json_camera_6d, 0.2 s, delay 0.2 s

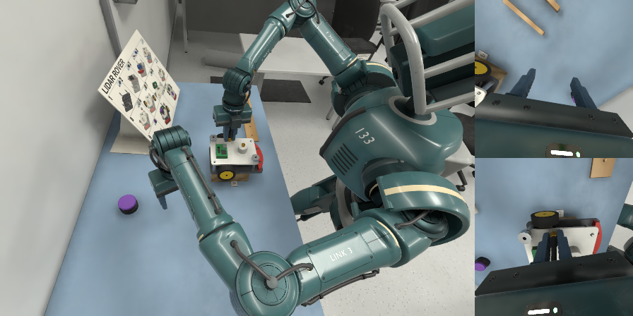R -27 -71 785, -12 65 75, 95 -15 28, 15. L -156 106 617, -12 65 75, -84 33 -42, 70. Base. Camera 675, 12 -65 -75
{"right": {"position": [-0.027, -0.071, 0.785], "rotation": [-0.295, -0.748, 0.594, 0.948, -0.152, 0.279], "gripper": 0.015}, "left": {"position": [-0.156, 0.106, 0.617], "rotation": [0.526, 0.685, -0.504, -0.841, 0.334, -0.425], "gripper": 0.070}, "base": [0.000, 0.000, 0.000]}

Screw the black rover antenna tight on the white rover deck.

{"right": {"position": [-0.027, -0.072, 0.784], "rotation": [0.397, -0.665, 0.633, 0.910, 0.374, -0.178], "gripper": 0.030}, "left": {"position": [-0.156, 0.106, 0.618], "rotation": [0.527, 0.685, -0.504, -0.841, 0.334, -0.425], "gripper": 0.070}, "base": [0.000, 0.000, 0.000]}
